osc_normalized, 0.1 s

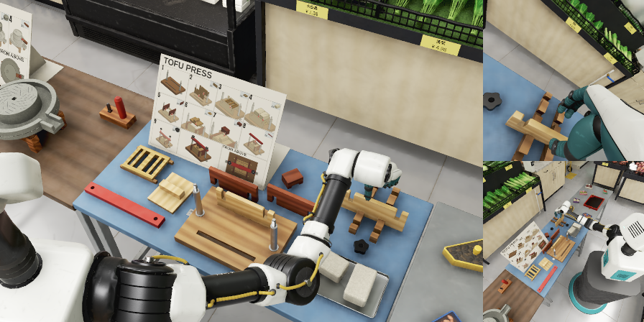R 535 -608 128, -2 0 -100, 91 -42 -2, 42, tips 15 18 124, 24 76 126, 6 75 125, -10 40 66, -22 39 59. Base. Camera -325 -432 1228, 63 13 -76, 15 -99 -4

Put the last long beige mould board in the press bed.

[0.000, 0.000, 0.000, 0.000, 0.000, 0.000, 0.12, 0.000, 0.000, 0.000, 0.000, 0.000, 0.000, 0.000, 0.000, 0.000, 0.000, 0.000, 0.000, 0.000, 0.000, 0.000, 0.032, -0.015, -0.015]
